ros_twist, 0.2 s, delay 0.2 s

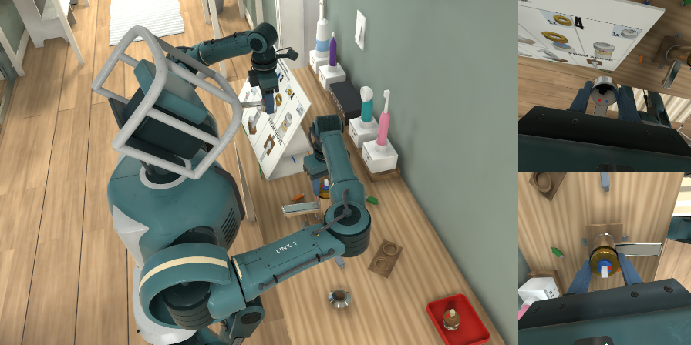R 394 144 143, 0 0 -100, -97 -24 0, 48. L 288 388 263, -1 0 -100, 6 -100 0, 44. Base. Camera 163 -657 1062, 5 70 -71, 98 -16 -9

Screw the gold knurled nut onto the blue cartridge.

right_twist: {linear: {x: 0.000, y: 0.000, z: 0.000}, angular: {x: 0.00, y: 0.00, z: -1.47}}
right_gripper: {position: 0.038}
left_twist: {linear: {x: 0.000, y: 0.000, z: 0.000}, angular: {x: 0.00, y: 0.00, z: 0.00}}
left_gripper: {position: 0.034}
cmd_vel: {linear: {x: 0.000, y: 0.000}, angular: {z: 0.00}}
